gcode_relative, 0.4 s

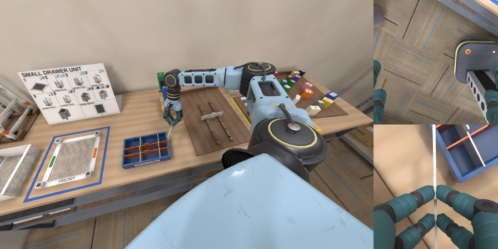R 457 -265 893, -17 24 -96, 84 54 -1, 0, tips 18 -7 130, 19 6 131, -19 6 131, -19 -7 131. L 378 426 1142, 0 0 -100, 0 -100 0, 112, tips 19 66 131, 19 -66 131, -19 -66 131, -19 66 131. Base. Head -41 53. Camera 109 -49 1402, 45 -40 -80, -66 -75 0

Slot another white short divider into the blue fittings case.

T1 G91 G1 X8.2 Y100.3 Z-10.3 A0.2 B-0.1 C20.2 S0.0
T2 G91 G1 X0.1 Y0.4 Z-0.1
